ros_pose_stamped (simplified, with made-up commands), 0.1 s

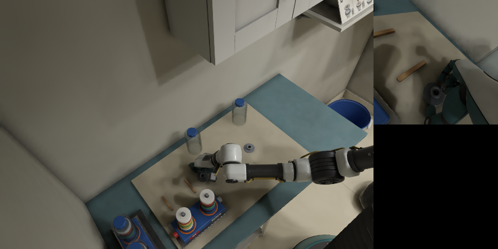R 615 -397 875, 10 14 -98, 80 -60 0, 34, tips 15 13 109, 15 81 110, 6 44 74, -10 40 65, -22 40 58. Base. Camera 602 147 1965, 4 -60 -80, -99 9 -12
pose: {position: {x: 0.6155, y: -0.3971, z: 0.8752}, orientation: {x: -0.892, y: -0.443, z: -0.077, w: 0.040}}
gripper: {position: 0.0337}
thumb: {thumb_x: 0.0152, thumb_y: 0.0134, thumb_z: 0.1093}
index: {index_x: 0.0152, index_y: 0.0805, index_z: 0.1102}
middle: {middle_x: 0.0061, middle_y: 0.0437, middle_z: 0.0739}
ring: {ring_x: -0.0098, ring_y: 0.0402, ring_z: 0.0650}
little: {little_x: -0.0216, little_y: 0.0398, little_z: 0.0584}
base: {forward: 0.0000, left: 0.0000, turn_left: 0.000}

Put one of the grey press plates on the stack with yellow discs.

pose: {position: {x: 0.6155, y: -0.3975, z: 0.8693}, orientation: {x: -0.892, y: -0.443, z: -0.078, w: 0.039}}
gripper: {position: 0.0343}
thumb: {thumb_x: 0.0152, thumb_y: 0.0128, thumb_z: 0.1088}
index: {index_x: 0.0147, index_y: 0.0807, index_z: 0.1100}
middle: {middle_x: 0.0061, middle_y: 0.0437, middle_z: 0.0741}
ring: {ring_x: -0.0098, ring_y: 0.0402, ring_z: 0.0658}
little: {little_x: -0.0216, little_y: 0.0394, little_z: 0.0589}
base: {forward: -0.0001, left: -0.0001, turn_left: 0.000}
